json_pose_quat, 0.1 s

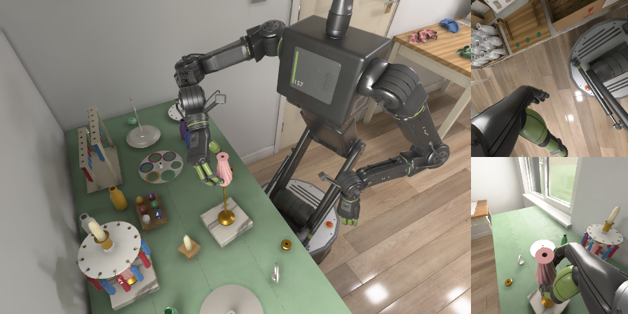R 505 8 1027, -26 52 -81, 92 40 -3, 38, tips 14 20 124, 24 72 125, 6 74 125, -10 43 56, -22 42 51. L 85 268 698, -78 7 -62, -62 -19 76, 96, tips 15 12 123, 21 -106 124, 4 -106 125, -13 -107 122, -28 -104 102. Base. Camera 830 400 1630, -48 -49 -73, -71 70 -1
{"right": {"position": [0.505, 0.008, 1.027], "rotation": [0.263, -0.524, -0.795, -0.156], "gripper": 0.038, "thumb": [0.014, 0.020, 0.124], "index": [0.024, 0.072, 0.125], "middle": [0.006, 0.074, 0.125], "ring": [-0.010, 0.043, 0.056], "little": [-0.022, 0.042, 0.051]}, "left": {"position": [0.085, 0.268, 0.698], "rotation": [0.251, 0.687, -0.583, -0.354], "gripper": 0.096, "thumb": [0.015, 0.012, 0.123], "index": [0.021, -0.106, 0.124], "middle": [0.004, -0.106, 0.125], "ring": [-0.013, -0.107, 0.122], "little": [-0.028, -0.104, 0.102]}, "base": [0.000, 0.000, 0.000]}

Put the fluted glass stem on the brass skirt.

{"right": {"position": [0.505, 0.007, 1.018], "gripper": 0.023, "thumb": [0.019, 0.048, 0.116], "index": [0.022, 0.057, 0.121], "middle": [0.005, 0.060, 0.121], "little": [-0.021, 0.041, 0.051]}}
